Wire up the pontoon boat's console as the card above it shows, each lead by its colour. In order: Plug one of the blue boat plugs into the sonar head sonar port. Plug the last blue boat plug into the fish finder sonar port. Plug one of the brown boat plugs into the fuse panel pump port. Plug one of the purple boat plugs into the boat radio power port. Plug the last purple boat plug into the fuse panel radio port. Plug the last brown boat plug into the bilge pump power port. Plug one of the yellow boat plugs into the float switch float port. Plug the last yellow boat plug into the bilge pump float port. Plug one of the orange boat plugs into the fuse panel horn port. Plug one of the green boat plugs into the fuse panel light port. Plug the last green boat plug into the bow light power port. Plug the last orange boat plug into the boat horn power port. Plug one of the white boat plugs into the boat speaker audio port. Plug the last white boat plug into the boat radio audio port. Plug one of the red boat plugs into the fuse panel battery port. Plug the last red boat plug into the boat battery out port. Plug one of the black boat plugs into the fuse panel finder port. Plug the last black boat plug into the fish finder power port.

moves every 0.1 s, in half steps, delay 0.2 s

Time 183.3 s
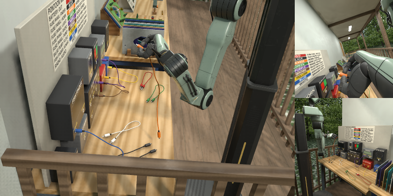C532 R498623541428544553537460584000t522541628i526567631m508554576r486552568e568675532

Rt502504499m500499501r500499500
R501498497
hold
hold
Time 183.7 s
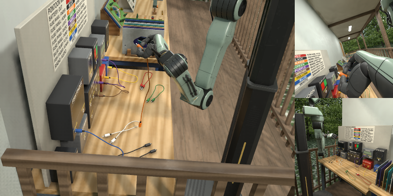C532 R498623541428543554538460583001t524541629i525567631m508554576r486551567e568675532

hold
hold
hold
hold
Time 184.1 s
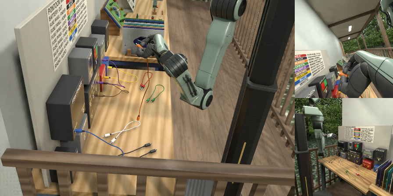C532 R498623540428543554538460583000t524541629i525567631m508553576r486551567e568675532

hold
hold
hold
hold
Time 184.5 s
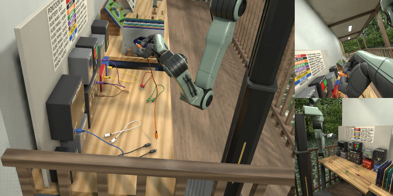C532 R497623541428543554538460583000t524541629i525567631m508553576r486551567e568675532

hold
hold
hold
hold
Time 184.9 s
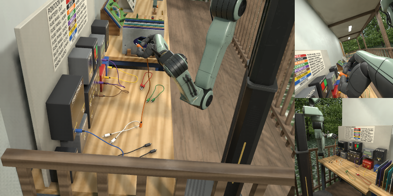C532 R497623541428543554538460583000t524541629i525567631m508553576r486551567e568675532

hold
hold
hold
hold
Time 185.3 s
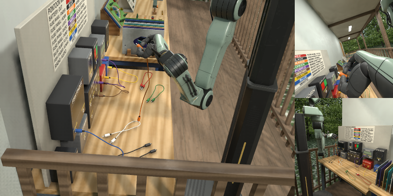C532 R497623541427543554538460583000t524541629i525567631m508553576r486551567e568675532

hold
hold
hold
hold
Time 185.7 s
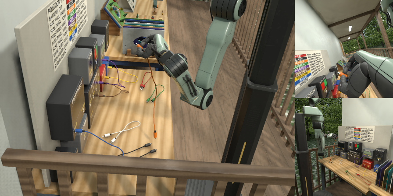C532 R497623541428543554538460583000t524541629i525567631m508553576r486551567e568675532

hold
hold
hold
Rt499504498r500500501
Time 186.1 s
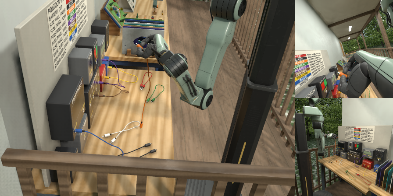C532 R497623541428543554538460583000t524541629i525567631m508553576r486551567e568675532

hold
hold
hold
hold
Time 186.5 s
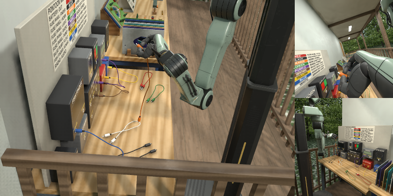C532 R497623541427543554538460583000t523541628i525567631m508553576r486551568e568675532

hold
hold
hold
hold
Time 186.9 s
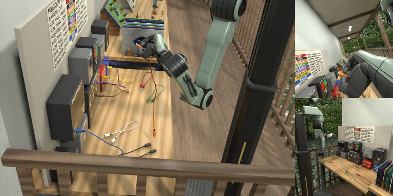C532 R497623541428543554538460583000t523541628i525567631m508553576r486551568e568675532

hold
hold
hold
hold
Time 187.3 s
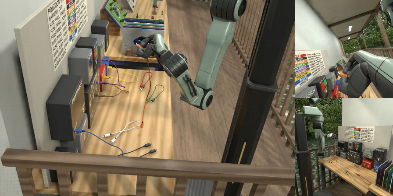C532 R497623541428543554538460583000t523541628i525567631m508553576r486551568e568675532

hold
hold
hold
hold
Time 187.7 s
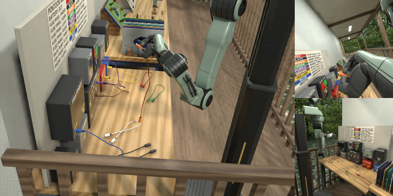C532 R497623541427543554538460583000t523541628i525567631m508553576r486551568e568675532

hold
hold
hold
hold
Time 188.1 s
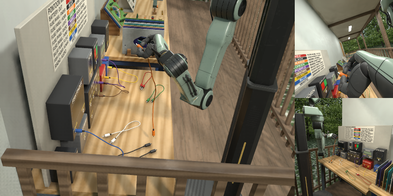C532 R497623541428543554538460583000t523541628i525567631m508553576r486551568e568675532

hold
hold
hold
hold
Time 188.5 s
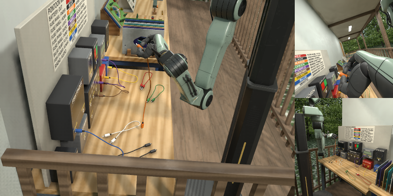C532 R497623541428543554538460583000t523541628i525567631m508553576r486551568e568675532

hold
hold
hold
hold
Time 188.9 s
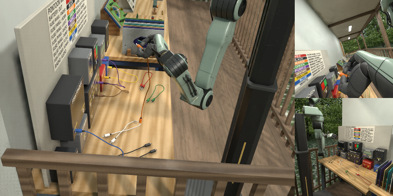C532 R497623541428543554538460583000t523541628i525567631m508553576r486551568e568675532

hold
R525520479505486504500
R542540465504474507500
R509552495486476503500t501505498i500495498
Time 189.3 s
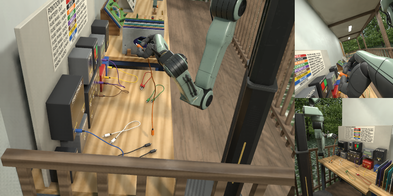C532 R498623540427543553537460584000t523541628i525567631m508553576r486551568e568675532

R460562534465482495500t501506497i501494497r500501499
R438568549456486488500t501507497i501493497
R439570546459490484500t501508496i501492496m500501499
R449572543462492482500t501509496
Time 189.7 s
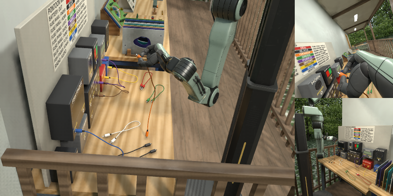C532 R498634539419546536523470592000t523541628i525567631m508553576r486551568e577677543

R458574543464494481500
R461578545467496478500i502491495
R460586546471498473500
R458592547476500470500
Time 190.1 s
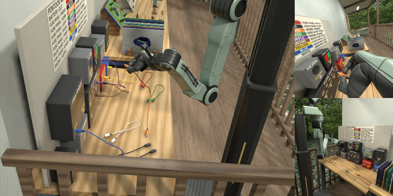C532 R485654549426566512514499599001t523541628i524567631m508554576r486552567e577678548

R456596544479504468500
R455598542483506466500
R451600544489500476500
R450604545495490491500
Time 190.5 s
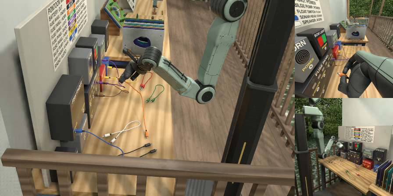C532 R476676558443582499517513598001t523541629i525567631m508554576r486552567e574678550

R448602541497486499500
R446594538498486501500
R445576529498488501500
R444554518499492503500
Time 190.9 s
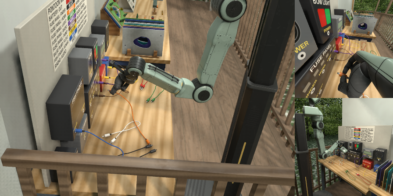C532 R466696566450586492513516598001t523541629i525567631m508554576r486552567e573678552

R459532509
R480514505501498502500
hold
Rt501507497i501494496
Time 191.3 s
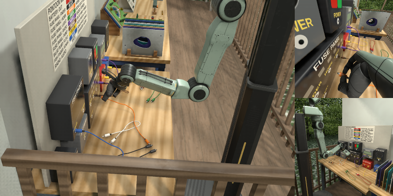C532 R454710570450586488506517598001t523541629i525567631m508554576r486552567e569677553

Rt501504498i500496498
R498500501
Rm500499501
Rr500499501
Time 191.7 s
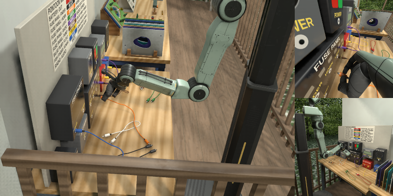C532 R454710571450586488505517598001t523541629i525567631m508554576r486552567e568677553

hold
R499500503
hold
hold
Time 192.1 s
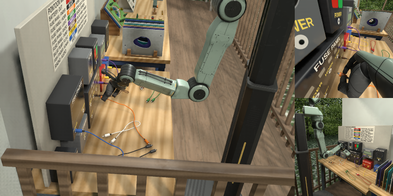C532 R454710571450586488505517598000t523541628i524567631m508553576r486551568e568677553

hold
hold
R491498500499494494500
R482496501499488487500
R479496503500486484500
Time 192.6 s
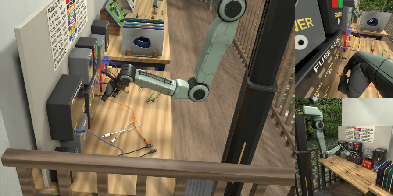C532 R453710571450586488505517598000t523541628i524567631m508553576r486551568e568677553

R480496505499488487500
R483496503498492492500
R488498500
R492500502
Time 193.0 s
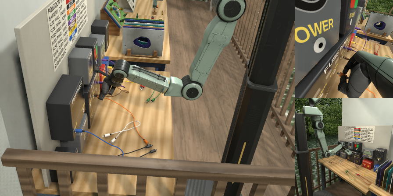C532 R450709572460590483498517598000t523541628i524567631m508553576r486551568e561675553

R492498502
R491498500
R490500499
R493500499
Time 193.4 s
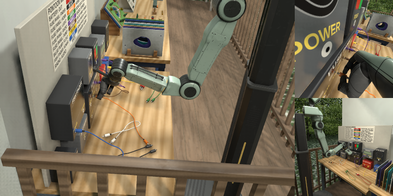C532 R447709572461591482497518598000t523541628i524567631m508553576r486551568e558675553

R493500499t500504498i501495497
R493500499t500505498i501494497
Rt500506498r500501499
Ri501493496m500501499
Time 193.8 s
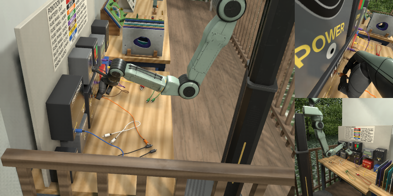C532 R446709572461591482497518598000t523541628i524567631m508553576r486551568e557674553

Rt502508497i502492495
Ri502491494
Ri502491495
hold
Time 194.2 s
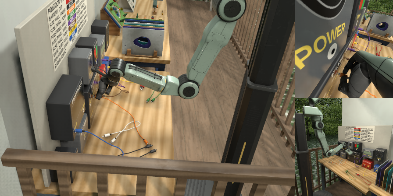C532 R446709572461591482497518598001t522541628i524567631m508554576r486552568e556674553

Rt502509496
R497498499501502502500t502511495i502489494m500500501
R497498499501508506500t503517491i503484490m500499501r500499501
R498500497501516513500t503520489i503481487
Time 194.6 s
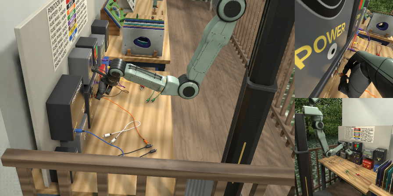C532 R446709572461591483497518598001t522541629i525567631m508554576r486552567e556674553

R498498497501516513500t504521489i504480487
R497498499500510509500m500500499r500500499
R493498499r500501499
R488498500
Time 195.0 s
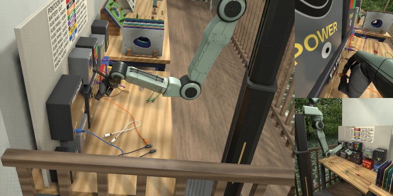C532 R446709572453587487505517598000t522541629i525567631m508554577r486551568e558675553

R485496502
R482496501
R479496500
R482498501
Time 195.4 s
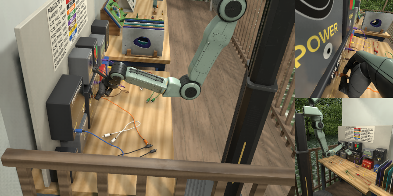C532 R445709572452587488506517598000t521541629i524567632m508554576r486552567e558675553

R487498501
hold
R487498501
hold
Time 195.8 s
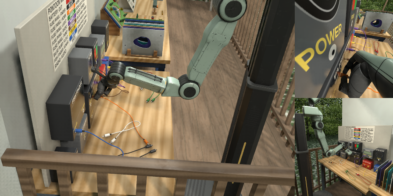C532 R443709572452587488506517598000t521542629i524567632m508554576r486552567e556674552

R488498500
R493498499
R497498499t504516492i503484490
R500498500t501505498i501494497
Rt499500500i499500500
Rt499499500i499501500
Rt500498500i500501500
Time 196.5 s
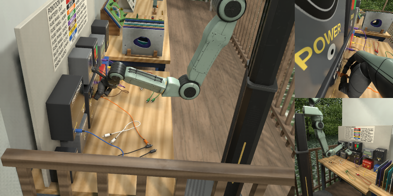C532 R444709572452587488506517598000t522542629i526568632m508554576r486552567e557674553

Ri500501500
Rt500496500i499503500
Rt500494500i498509499m500499504r500498503
Rt501493500i499510498m500499507r500497507
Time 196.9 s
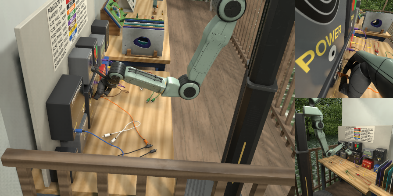C532 R443709572452587488506517598002t521540629i524569632m508554576r486552567e557674553

Rt501497500i499506499m500500507r500497508
Rt501500500m500500507r500498508
Rm500500507r500500506
R504498500r500500504
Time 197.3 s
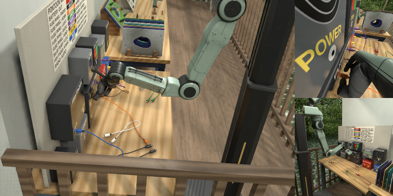C532 R443709572452587488506517598013t521534629i523578631m508553582r486549575e557674553

R524488502m500500504
R550480506500498500500
R570476518503486501500
R582480527504472500500
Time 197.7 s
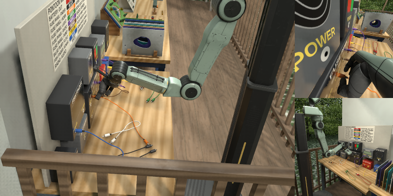C532 R447707572452587488506517598011t522535629i523578631m508552589r486548579e559675553

R582492539504462500500
R578502548505456501500
R569510548506458503500
R559514547506462503500
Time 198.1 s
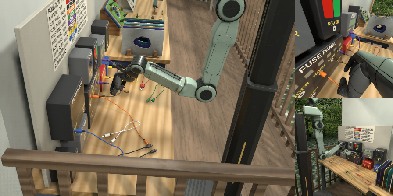C532 R465704579456587479483514597011t522535629i523578631m508552590r486548580e578678555

R555516544505466501500
R553518544504468502500
R550518543505468504500
R549516541505468504500
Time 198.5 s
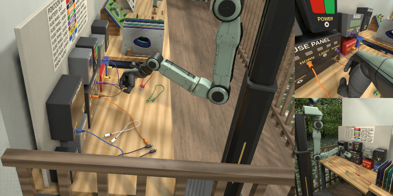C532 R479707588462588470455510588011t522535629i523578631m508552590r486548580e595678551

R550516539504468502500
R547516538505468501500
R550518539504468502500
R550516539504468502500
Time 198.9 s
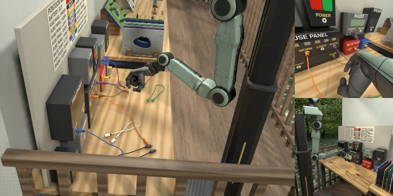C532 R488710596467587464436507576011t522535629i523578631m508552590r486548580e598677545

R551514540505466504500
R558516545503466505500
R565518553502468503500
R570522559503474501500
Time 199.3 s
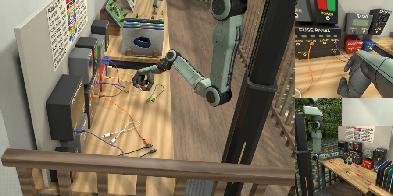C532 R502714606474587459417501555011t522535629i523578631m508552590r486548580e592678545

R578530564
R573538560
R552546542
R530542524500498496500
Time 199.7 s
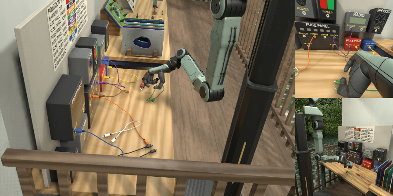C532 R518720619478587456410498543011t522535629i523578631m508552590r486548580e586678552

R514526513
R504512507
R501506502
hold
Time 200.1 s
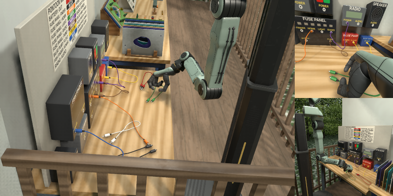C532 R524727624479587456409500542011t522535629i523578631m508552590r486548580e585678557

hold
R496514484
R490528471500498500500
R489532465
R488532467
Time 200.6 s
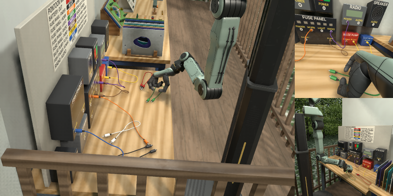C532 R524729623480588456409500542011t522535629i523578631m508552590r486548580e585678556

R492530477500498500500
R497524490
R498518497
R499512498
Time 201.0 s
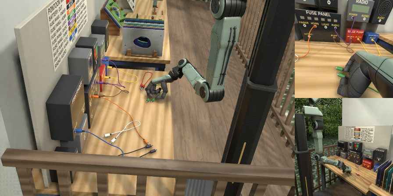C532 R522735617481587456409500541011t522535629i523578631m508552590r486548580e586678552

R496504500
R491502500t500501500i500498500
R492504502t501504500i501495500
R497506502
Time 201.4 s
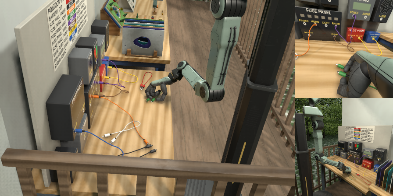C532 R521738616480587456408500540011t522535629i523578630m508552590r486548580e586678552

Rt500504500i500496501
R501504497i500496501
Ri500496501
Rt500502500i500495500
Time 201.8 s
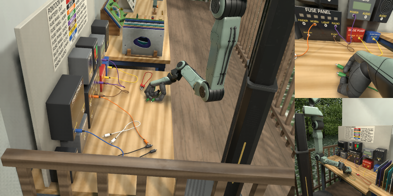C532 R520739617480587456408500540005t522539629i524572630m508552590r486548579e586678553

Rt500500499i500499500
Rt501503498i501497498m500500498r500500499
Rt501506497i501494497m500499496r500500496
Rt501507497i501493497
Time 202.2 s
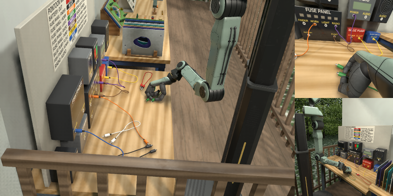C532 R520739616480588456409500540002t522540629i524568631m508552590r486548580e586678552

Rm500500496r500500496
Rt501507498m500500496r500500497
Rm500500496r500500497
Rm500500496r500501497
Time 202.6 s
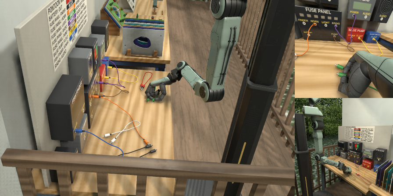C532 R520739616480588456408500540000t522540628i525567630m508552586r486549576e586678552

Rm500500496r500501497
hold
R500500500t501508497i502493497m500500497r500501497
R500490500t501509496i502492496m500501497r500501497
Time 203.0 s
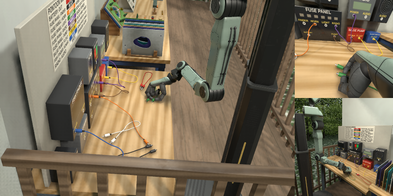C532 R520739616480588456408500540000t522541628i525567630m508552580r486549572e586678552

R497476499r500501497
R494456497i501491495m500502498r500501498
R486440492r500501499
R470426483
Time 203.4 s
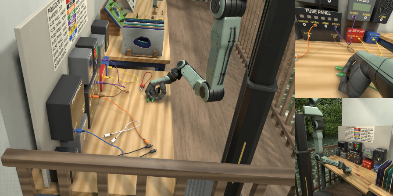C532 R520736616481588456409500540000t522541628i526567631m508553577r486551568e586678552

R453420474498504501500
R444430470497520499500
R440442467495534496500
R441452469495540496500
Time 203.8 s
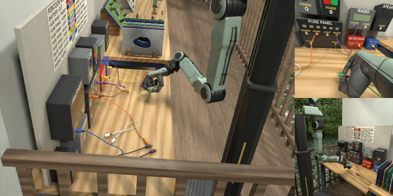C532 R513721613480588456409500542000t522541628i525567631m508554576r486552567e587678550

R444462474496540498500
R447468475496540498500
R445476476496538498500
R442484475497538499500
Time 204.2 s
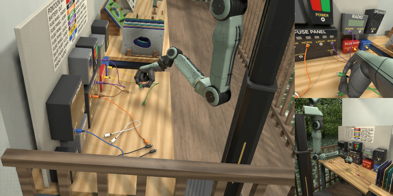C532 R500710606472588461424505565000t522541628i525567631m508554576r486552567e592678545

R442490475496536500500
R443494473496536500500
R443502473495538499500
R442508471495538499500
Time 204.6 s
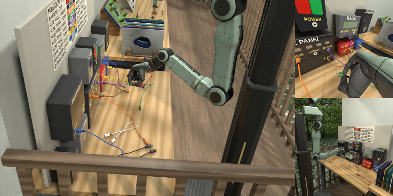C532 R487705601463587468447509584000t522541628i525567631m508554576r486552567e595678547

R439510470496538500500
R433510471494540501500
R429512472493542499500
R429512476493538499500
